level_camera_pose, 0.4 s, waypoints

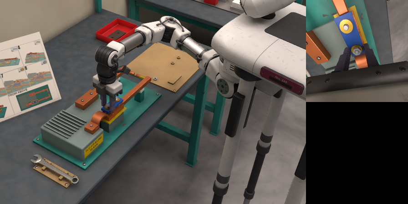R -125 1061 1268, 0 100 -1, 76 -1 -65, 34. Base. Camera 2044, 3 63 77, 100 -5 0
R469765567500600499576499435034 B500500500

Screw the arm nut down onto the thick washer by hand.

R469765567500600499599500516034
